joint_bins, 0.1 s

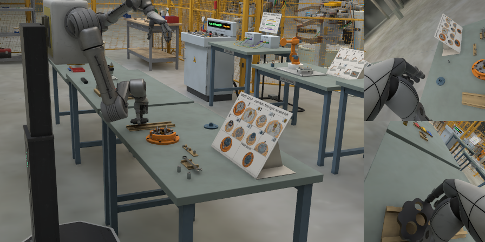R joints 14 14 -61 107 13 -63 8, 419 79 51, 0 0 -100, 50 87 0, 62, tips 10 -3 134, 17 104 136, 7 47 70, -11 45 61. L joints 49 64 -26 128 82 -79 17, 569 212 467, 0 0 -100, -64 77 0, 104, tips 9 10 133, 25 -112 135, 6 -113 135, -11 -113 131. Torso joints 938. Base. Camera -314 -2210 743, 38 88 -28, 92 -39 2

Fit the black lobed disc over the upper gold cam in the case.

124 128 133 135 123 121 136 117 128 128 128 128 128 128 128 128 127 128 130 127 128 128 128 128 128 128 128 255 128 128 128 128 128 128 128 128 128 128 128 128 128 128 128 128
